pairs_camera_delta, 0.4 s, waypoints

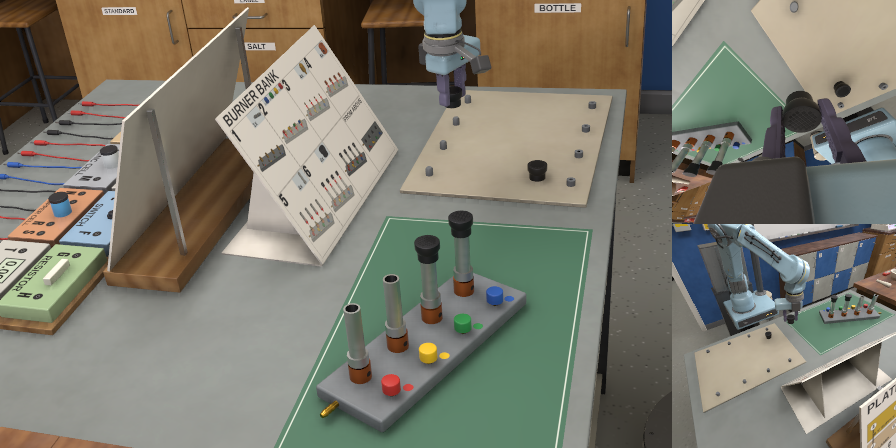R 191 -219 1594, 11 85 52, 67 -45 59, 34. Base. Camera 860, -11 -85 -52

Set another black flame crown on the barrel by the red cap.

rotation rx=+0.0 ry=+0.0 rz=-0.1 grip=-10 | base forward=+0 left=+37 turn_left=+0.0
